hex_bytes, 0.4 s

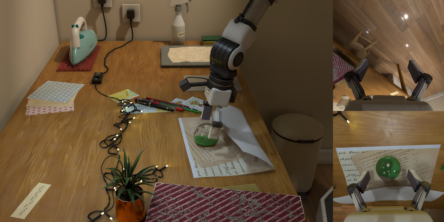R 117 565 939, -17 99 -1, -11 0 99, 92. L 597 377 479, 0 100 0, 72 0 -70, 96. Camera 1366, 0 48 88, 100 0 0

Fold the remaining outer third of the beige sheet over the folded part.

7F780295A8008008000A7800800800800800800000
